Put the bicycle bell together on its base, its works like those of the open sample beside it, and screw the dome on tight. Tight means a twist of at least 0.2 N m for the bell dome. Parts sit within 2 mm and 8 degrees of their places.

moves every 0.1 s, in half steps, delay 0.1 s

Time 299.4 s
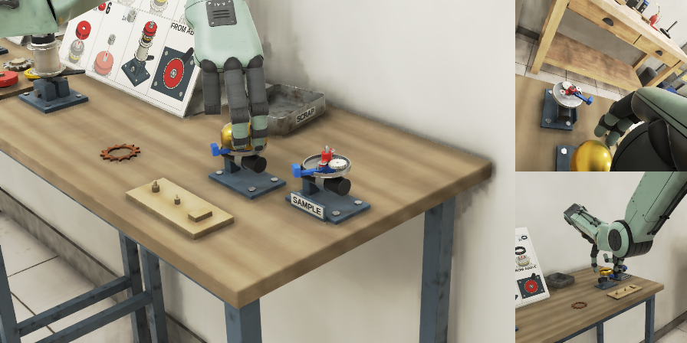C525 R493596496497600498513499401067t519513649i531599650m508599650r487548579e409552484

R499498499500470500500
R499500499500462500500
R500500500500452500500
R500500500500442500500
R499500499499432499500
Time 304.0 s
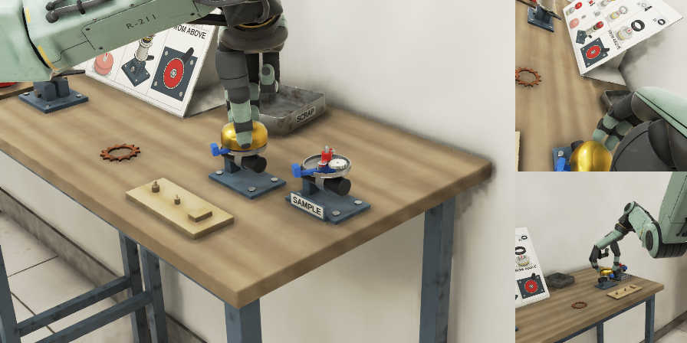C525 R491596494503600501508499600049t519521649i531589650m508589650r487549572e413555457

R499502501500560500500
R497502500500554500500r500501499
R497504500500540500500r500501498
R499504501499526499500
R499502501499512499500t502505500
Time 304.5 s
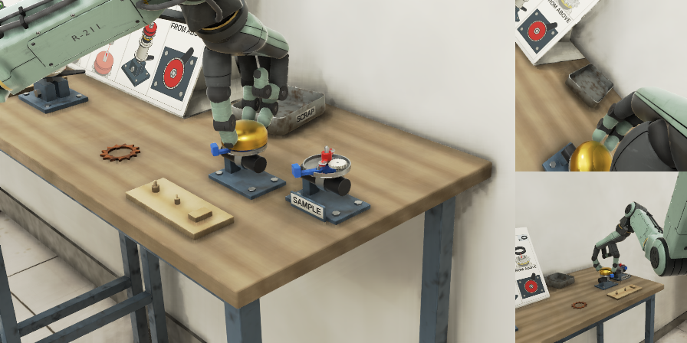C525 R491596495503600500553498585048t519522648i531589650m508589650r487550571e400563457

hold
hold
R500504500500508500500t502505500i499498500m500498500r500500501
R500504500500518500500t503504500i499499500
R499502501500528500500m500499500r500499502
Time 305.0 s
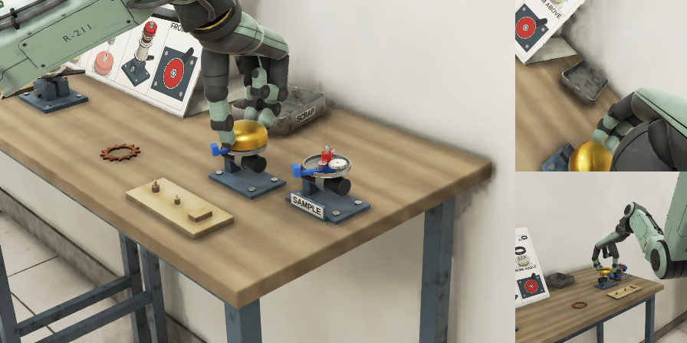C525 R491596495504600500559498581049t519521649i531590650m508589650r487550571e397565457

R499504501499536501500t502503500i500499500r500499502
R499504501499546501500r500499502
R499504501500556500500r500500502
R499504501500562500500t501503500r500500502
R499504501500564500500r500500502
